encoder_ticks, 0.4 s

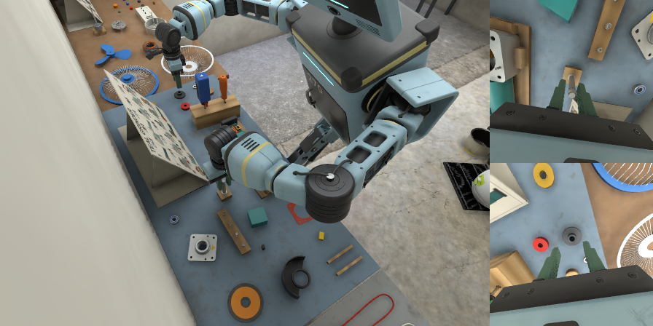R joints 106 65 -88 90 86 -83 25, 516 -436 77, 0 0 -100, 0 -100 0, 44. L joints 116 28 -102 95 -91 78 -14, 511 114 73, 0 0 -100, 99 15 0, 23. Torso joints 417. Base. Camera 660 586 861, -25 -54 -81, -92 39 3
3258,2784,1044,3071,3029,1099,2336,44,3368,2363,885,3133,1016,2935,1890,23,417,0,0,2048

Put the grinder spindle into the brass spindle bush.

3258,2785,1044,3072,3029,1099,2336,54,3371,2364,886,3134,1018,2938,1890,0,417,0,0,2048
